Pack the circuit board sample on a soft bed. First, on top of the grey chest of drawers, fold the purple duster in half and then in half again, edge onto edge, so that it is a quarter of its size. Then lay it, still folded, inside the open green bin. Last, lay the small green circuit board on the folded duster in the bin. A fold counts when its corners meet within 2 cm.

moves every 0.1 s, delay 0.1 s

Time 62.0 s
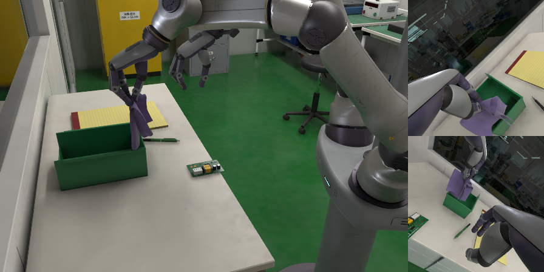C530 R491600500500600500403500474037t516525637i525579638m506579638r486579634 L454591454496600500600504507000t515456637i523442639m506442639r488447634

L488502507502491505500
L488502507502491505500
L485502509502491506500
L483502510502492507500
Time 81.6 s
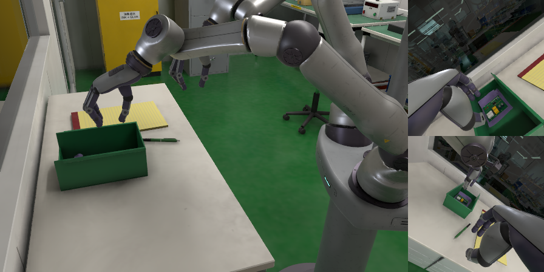C530 R491600500500600500403500474037t516525637i525579638m505579638r486579634 L444604453490600501597509523038t517476637i525422638m506422638r486421634

L541485495
L536487496
L529489497
L519493498
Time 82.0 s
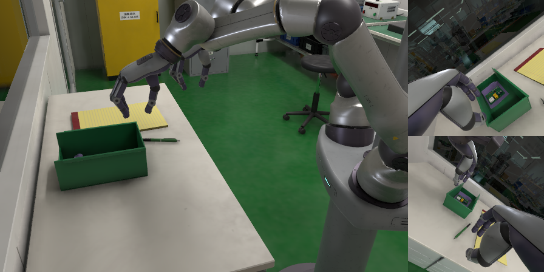C530 R491600500500600500403500474037t516525637i525579638m506579638r486579634 L460597451490600501597509523038t517476637i525422638m505422638r486421634

L508498499
L502500500
hold
hold
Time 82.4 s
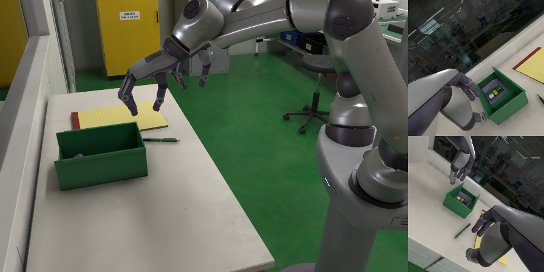C530 R491600500500600500403500474037t516525637i525579638m506579638r486579634 L464596451491600501597509523038t517476637i525422638m506422638r486421634

hold
hold
hold
hold
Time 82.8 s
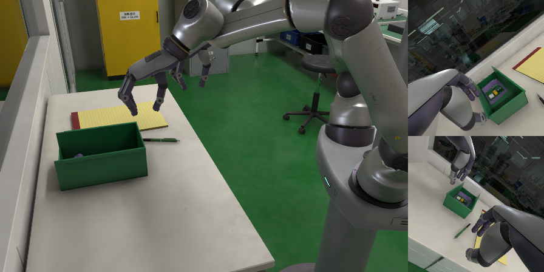C530 R491600500500600500403500474037t516525637i525579638m505579638r486579634 L464596451491600501597509523038t517476637i525422638m505422638r486421634

hold
hold
hold
hold
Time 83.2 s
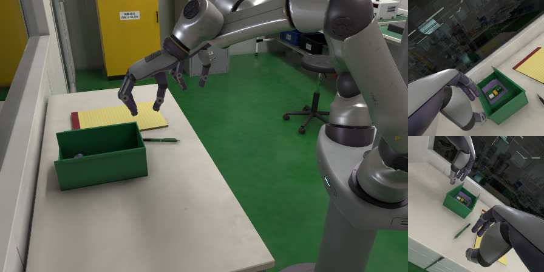C530 R491600500500600500403500474037t516525637i525579638m505579638r486579634 L464596451491600501597509523038t517476637i525422638m506422638r486421634

done
